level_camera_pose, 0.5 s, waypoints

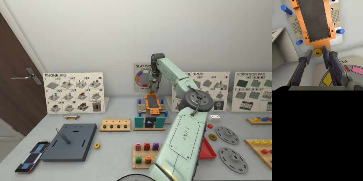R 138 435 603, 0 100 0, -96 0 26, 37. Base. Head 0 36. Camera 558, 0 59 81, 100 0 0
R534609401500600500404500526037 B500500500 E500500

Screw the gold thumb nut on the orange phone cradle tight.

R534609401500600500400500494017
